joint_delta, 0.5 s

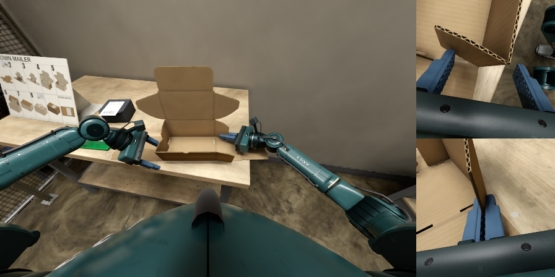R joints 30 35 -44 87 -68 34 -73, 540 -66 27, 42 87 -24, 90 -42 4, 2. L joints 40 64 -50 116 90 -63 128, 411 184 51, 13 -57 -81, -99 -2 -15, 76. Torso joints 342. Base. Head 0 47. Camera 108 0 470, 68 0 -73, 0 -100 0

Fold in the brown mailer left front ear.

R492492506489509510475498 L516480495554463487581499 B500500500 E500499
